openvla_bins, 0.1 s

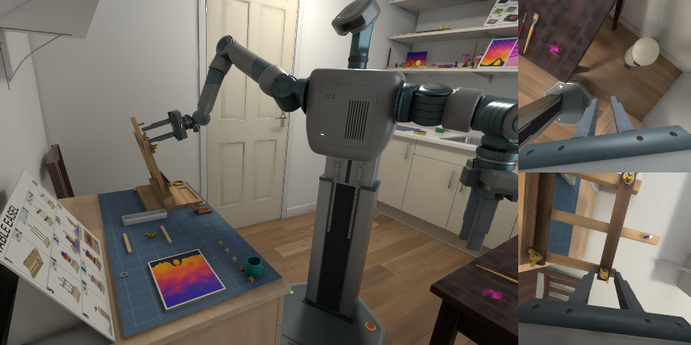R -488 -162 1249, -83 38 -41, -14 -85 -51, 46. L 459 146 622, -5 95 31, -27 28 -92, 30. Base. Camera 1324, 5 -95 -31

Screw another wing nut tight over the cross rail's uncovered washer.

128 128 128 129 128 128 12 128 128 128 128 128 128 61 128 128 128
